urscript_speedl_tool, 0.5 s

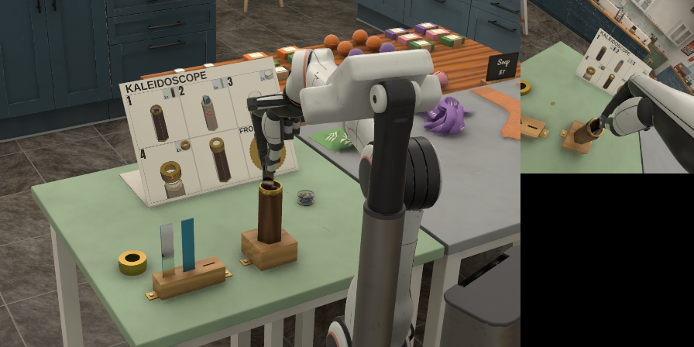R 31 820 1603, -3 100 4, -37 -5 93, 0, tips 20 58 176, 23 76 178, 9 64 89, -15 61 80, -31 59 72. Camera 1043, 1 47 88, 100 -2 0

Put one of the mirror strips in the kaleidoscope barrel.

speedl(in_tool([-0.001, -0.001, 0.025, 0.00, 0.00, 0.00]), a=5)
rq_move(255)
set_thumb([0.000, 0.000, 0.000])
set_index([0.000, 0.000, 0.000])
set_middle([0.000, 0.000, 0.000])
set_ring([0.000, 0.000, 0.000])
set_little([0.000, 0.000, 0.000])
